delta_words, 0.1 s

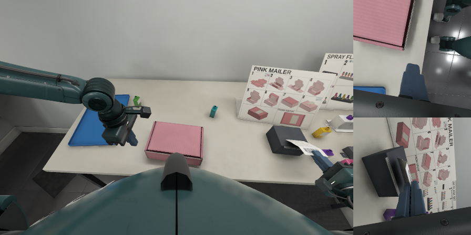R 495 457 210, 12 26 96, 3 -96 26, 0. L -147 412 236, 14 99 -2, -15 0 -99, 0. Base. Head 0 50. Camera 594, 0 77 64, 100 0 0

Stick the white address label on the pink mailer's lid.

R left 10 up 17 away 5 tipaway 0 open 1 L right 0 tipaway 0 B500500500 E501500
